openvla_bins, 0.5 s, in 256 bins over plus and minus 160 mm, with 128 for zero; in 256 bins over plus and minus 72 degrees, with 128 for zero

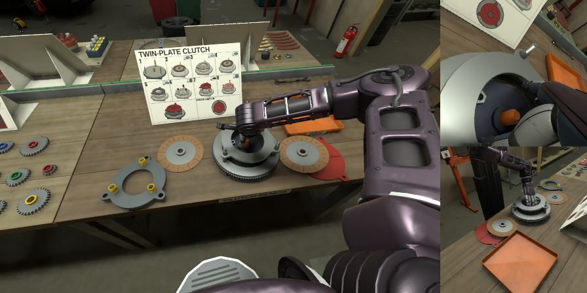R 94 -7 640, 2 74 67, 32 -64 69, 81, tips 34 8 105, 22 113 90, 3 115 98, -13 107 96, -32 103 71. Base. Head -13 52. Camera 1432, 0 -61 -79

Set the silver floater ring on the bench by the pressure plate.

128 126 125 128 128 128 255 128 128 128 128 128 128 128 128 128 128 128 128 128 128 128 128 128 128 128 128
